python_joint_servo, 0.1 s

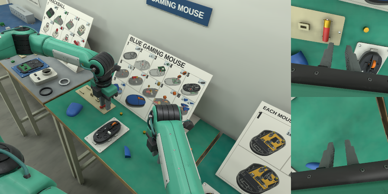R joints 56 79 -61 121 -97 89 -113, 452 -422 845, 0 0 -100, -45 -89 0, 23. L joints 82 4 -87 88 -98 92 -104, 531 -111 851, 0 0 -100, -14 -99 0, 25. Torso joints 544. Camera 76 -563 1478, 65 37 -67, 55 -83 7
right.servo_j([0.976, 1.387, -1.058, 2.104, -1.701, 1.555, -1.981])
right.gripper.move(0.023)
left.servo_j([1.431, 0.066, -1.518, 1.534, -1.718, 1.606, -1.816])
left.gripper.move(0.025)
torso.move(0.544)

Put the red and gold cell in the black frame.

left.servo_j([1.426, 0.092, -1.525, 1.504, -1.718, 1.599, -1.871])
